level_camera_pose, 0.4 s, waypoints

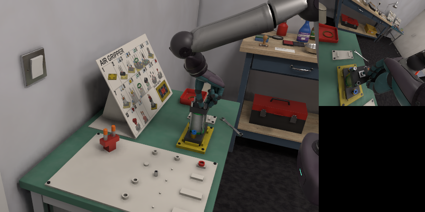R 179 436 890, 0 100 0, 90 0 43, 15, tips 15 32 124, 24 62 125, 7 62 125, -10 40 64, -21 39 57. Base. Camera 588, 3 46 89, 100 -6 0
R545609473500600500590500543015t500500500i500500500m500500500r500500500l500500500 B500500500

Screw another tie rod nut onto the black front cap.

R545608473499600500587501550015r500500502l500500503
